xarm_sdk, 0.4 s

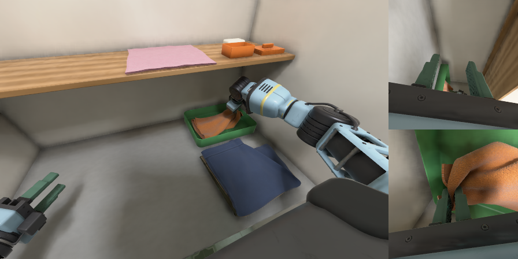R 700 -489 890, 38 -36 -85, -20 87 -46, 8. L 509 259 954, 89 -44 -12, 2 -23 97, 46. Base. Head -22 42. Camera 188 -31 1326, 69 -28 -67, -38 -93 0
right.set_servo_cartesian([700.3, -489.0, 890.3, -151.9, 15.0, -159.2])
right.set_gripper_position(62)
left.set_servo_cartesian([508.9, 258.9, 953.8, 97.3, -11.3, 61.9])
left.set_gripper_position(354)
base.move(0.0, 0.0, 0.0)
head.move(-22.0, 42.0)

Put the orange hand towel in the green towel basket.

right.set_servo_cartesian([702.0, -491.0, 884.0, -152.3, 15.4, -160.2])
right.set_gripper_position(36)
base.move(-0.1, -0.1, 0.0)
head.move(-21.9, 42.0)
